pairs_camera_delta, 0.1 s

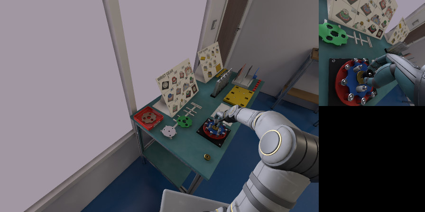R 345 105 754, 3 75 66, 6 -66 75, 21, tips 13 24 104, 20 57 106, 5 58 105. Base. Camera 1481, 0 -73 -68

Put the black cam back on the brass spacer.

position x=+0 y=+5 z=+4 grip=-15 thumb thumb_x=+1 thumb_y=+12 thumb_z=-3 index index_x=-1 index_y=-5 index_z=-1 middle middle_x=+0 middle_y=-7 middle_z=-2
